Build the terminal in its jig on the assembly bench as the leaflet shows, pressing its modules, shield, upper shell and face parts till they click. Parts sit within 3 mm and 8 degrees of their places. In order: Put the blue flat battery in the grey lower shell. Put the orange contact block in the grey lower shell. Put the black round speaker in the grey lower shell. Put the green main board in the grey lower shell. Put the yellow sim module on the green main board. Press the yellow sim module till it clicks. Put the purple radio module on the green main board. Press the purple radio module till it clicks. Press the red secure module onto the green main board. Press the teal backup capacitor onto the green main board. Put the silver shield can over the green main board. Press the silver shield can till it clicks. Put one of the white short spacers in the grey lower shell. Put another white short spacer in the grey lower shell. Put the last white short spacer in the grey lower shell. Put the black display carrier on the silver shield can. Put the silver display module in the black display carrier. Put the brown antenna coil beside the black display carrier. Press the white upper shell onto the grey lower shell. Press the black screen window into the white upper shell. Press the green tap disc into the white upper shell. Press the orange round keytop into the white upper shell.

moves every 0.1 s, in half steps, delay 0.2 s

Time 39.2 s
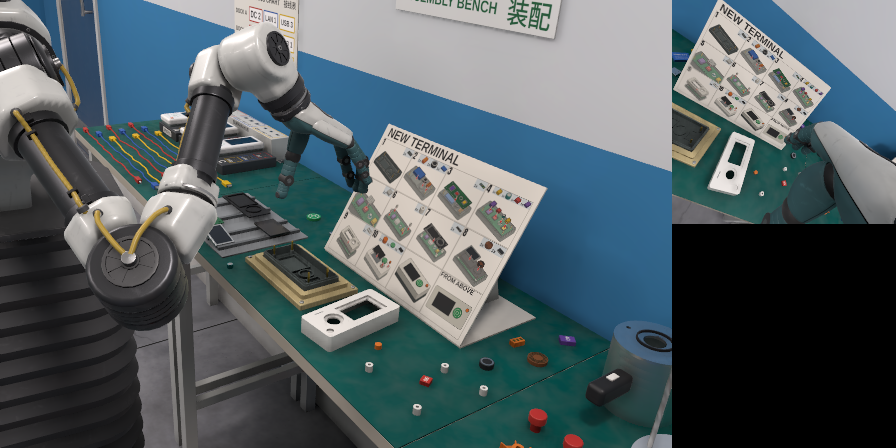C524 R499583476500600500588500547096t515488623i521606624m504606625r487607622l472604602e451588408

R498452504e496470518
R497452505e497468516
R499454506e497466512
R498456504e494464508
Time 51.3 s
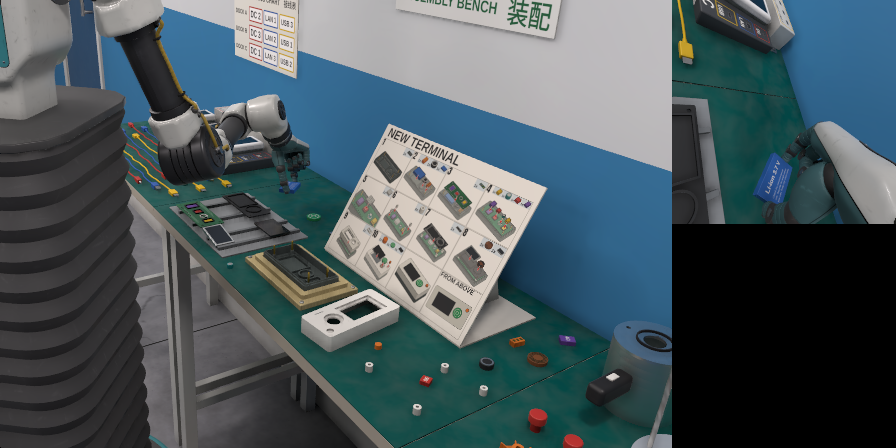C524 R477639623521598496515501599035t515510624i515576625m506544563r490541557l478542552e440591525

R422488541501424503500
R443490529501444503500
R467494515501468503500
hold
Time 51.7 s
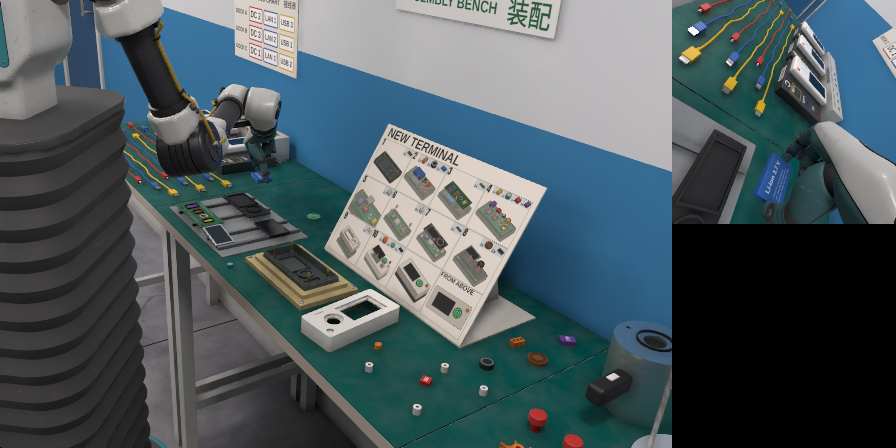C524 R459637633520598509455501590035t515510624i515576625m506545563r490543555l478542551e438590533

hold
hold
hold
B499499500
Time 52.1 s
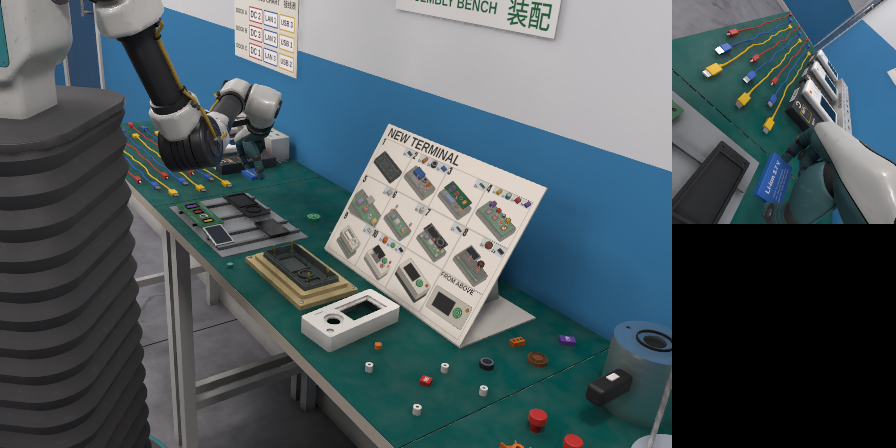C524 R454637635517598512443500582035t515510624i515576625m506545563r490543555l478542551e438589536

B495498500
B490495500
B484492501
B477490501
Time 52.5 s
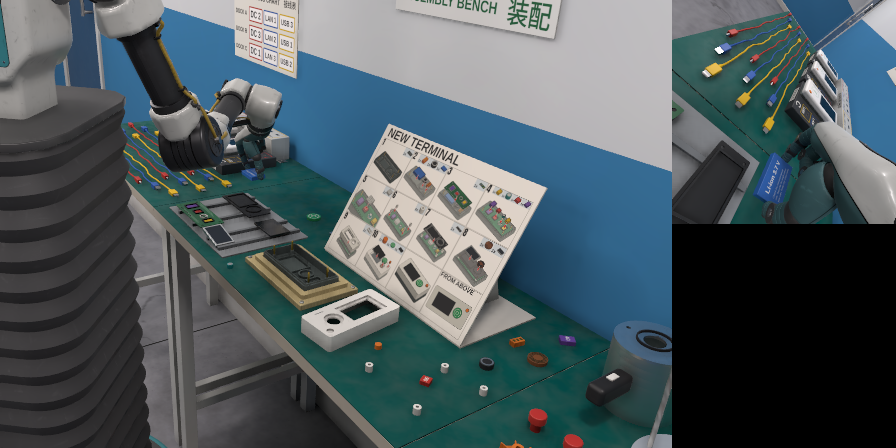C524 R455637635517598512443500582035t515510624i515576625m506545563r490543555l478542551e439589535

B471487501
B467485500
B463483501
B459481501
